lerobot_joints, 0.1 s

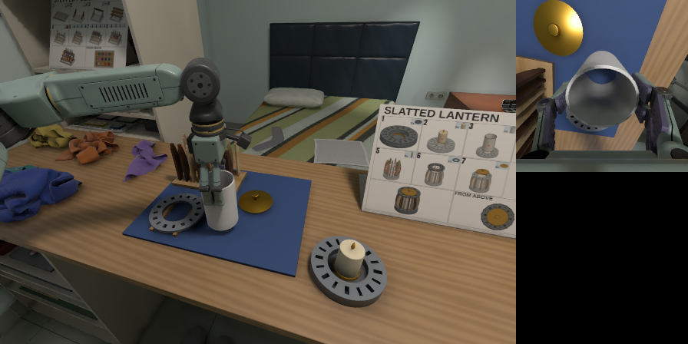R joints -41 105 81 112 73 93 12, 652 -134 917, 0 0 -100, -100 -9 0, 81. Torso joints 618. Base. Camera 232 -313 1265, 81 16 -57, 17 -98 -2
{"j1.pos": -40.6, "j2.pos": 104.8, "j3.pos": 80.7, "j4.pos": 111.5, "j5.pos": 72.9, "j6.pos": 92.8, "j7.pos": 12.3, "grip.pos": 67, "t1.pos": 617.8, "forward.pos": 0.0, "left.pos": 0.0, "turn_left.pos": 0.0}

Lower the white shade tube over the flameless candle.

{"j1.pos": -36.2, "j2.pos": 107.7, "j3.pos": 78.4, "j4.pos": 109.4, "j5.pos": 69.6, "j6.pos": 94.4, "j7.pos": 9.1, "grip.pos": 58, "t1.pos": 617.9, "forward.pos": -0.2, "left.pos": 0.0, "turn_left.pos": 0.0}
